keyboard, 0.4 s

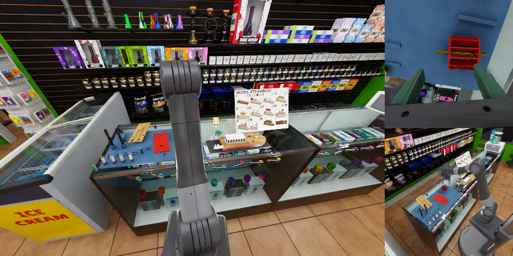R -47 460 690, 0 100 0, -41 0 91, 72. Head 4 36. Camera 579, 0 59 81, 100 0 0

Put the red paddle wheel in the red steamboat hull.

> a14 f10 w20 e7
